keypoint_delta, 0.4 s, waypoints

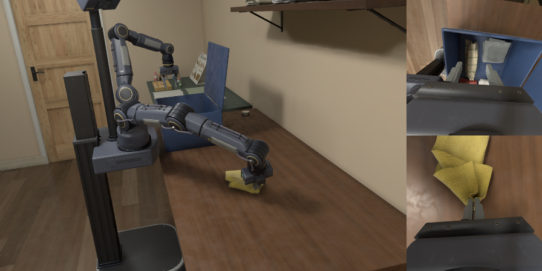R 156 676 1272, 4 85 52, 96 -17 22, 4. L -237 438 2201, 0 100 0, 97 0 22, 56. Base. Camera 711, -3 33 94, 100 8 0

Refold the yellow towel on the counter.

R500500500479504495521496505 L500500500500500500500500500
